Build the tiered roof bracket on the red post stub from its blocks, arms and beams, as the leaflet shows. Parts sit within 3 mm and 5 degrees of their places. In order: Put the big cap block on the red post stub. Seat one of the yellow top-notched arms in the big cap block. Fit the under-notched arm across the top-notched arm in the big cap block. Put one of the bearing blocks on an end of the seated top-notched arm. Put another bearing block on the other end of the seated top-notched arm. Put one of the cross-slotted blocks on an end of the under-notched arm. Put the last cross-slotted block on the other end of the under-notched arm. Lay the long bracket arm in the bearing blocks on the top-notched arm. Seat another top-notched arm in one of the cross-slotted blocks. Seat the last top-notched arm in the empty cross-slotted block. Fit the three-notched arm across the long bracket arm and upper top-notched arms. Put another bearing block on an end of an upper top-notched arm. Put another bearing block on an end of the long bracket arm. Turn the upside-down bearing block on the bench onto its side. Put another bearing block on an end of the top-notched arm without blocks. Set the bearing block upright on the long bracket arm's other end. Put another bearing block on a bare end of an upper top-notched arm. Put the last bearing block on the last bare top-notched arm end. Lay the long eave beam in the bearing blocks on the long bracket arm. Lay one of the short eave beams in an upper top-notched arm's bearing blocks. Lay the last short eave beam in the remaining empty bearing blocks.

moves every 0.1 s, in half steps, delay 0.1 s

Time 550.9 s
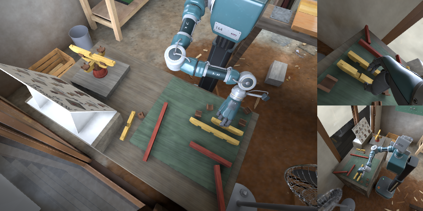C562 R581695332500600501449501414035t515521624i524572626m506572625r490540566l479539560e518646388

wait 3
R499500502
hold
hold
R501500503
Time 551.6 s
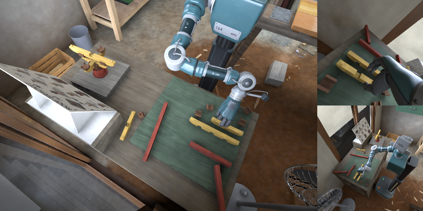C562 R581696332500600501449501414035t515521624i524572626m506572625r490540566l479539560e518646388

hold
R501502503t500502500i500498500m500498500
R500518500t500504500i499497500e503522510
R496538499t500502500i500498500e505544521
R498548499t500504499i500497499m500498499e507554526
R499544502t500499500i501500500m500500501e508550524
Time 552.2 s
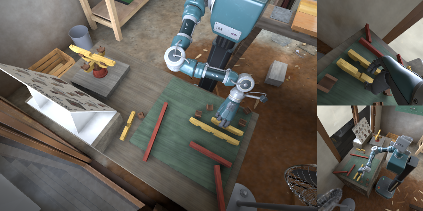C562 R580701331500600501449501414030t515524624i524570626m506570625r490540566l479539560e519654392

R501526503t500499500i500501500e507532515
Rm500501501
hold
hold
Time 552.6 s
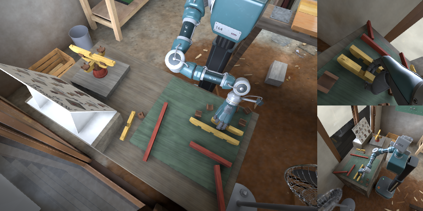C562 R580706331500600501449501414031t515524624i524570625m506570626r490540566l479539560e520658393

R500500500t500505500i500494500m500493499
R499500497t500510500i500489500m500487499
Rt500511500i500489500
R502498501t500506500i500494500m500495500
R503488503t500502499i499499499m500499499
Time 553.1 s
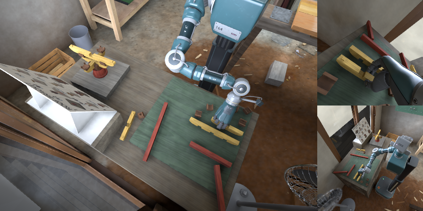C562 R580706331500600501449501414017t515530625i524561626m507561626r490540566l479539560e520658393

R503476503t501509497i499496498m499496498r500500498l500501498
R501464503t502516494i498493497m499493496r500500497l501500497
R499458504t502517494i499492497m499492496r500500497l501501497
R492454505t501517495i499491498m500491497r500500497l501501497
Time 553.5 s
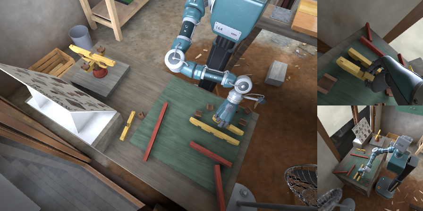C562 R580699331500600500449501414015t515531624i523561625m506561625r490540563l479539557e519656392

R477454510i499491497r500500497e472478500
R447456523r500500497l500500498e442478517
R417458533501498498500r500500497l500500498e418478535
R400460539
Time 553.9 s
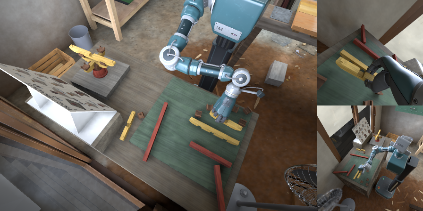C562 R569690335501600501450501414015t515530624i524560625m507560625r490540560l479540554e508651396

R396462542498498499500r500501497l500501498
R396466542
R398468538e417474573
R397470540m499492496r500501499l500501499e421468579
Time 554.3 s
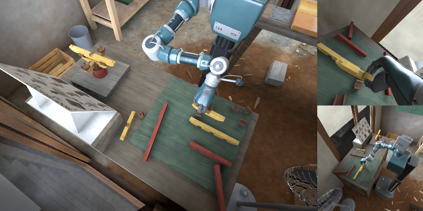C562 R546682344501600499450500413015t515530624i524560625m507560625r490541557l478541552e489647411

R395470541501498498500e424468593
R392470543e431472602
R391468540i499493498r499501499e439468605
R393470539e450466605
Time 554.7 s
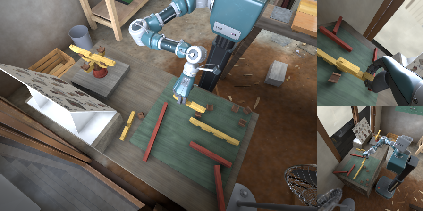C562 R523676353502600500451501413015t515530624i524560625m506560625r490542556l478542551e474640432

R394472537500498500500e460464607
R393472539
R390468542
R389468544
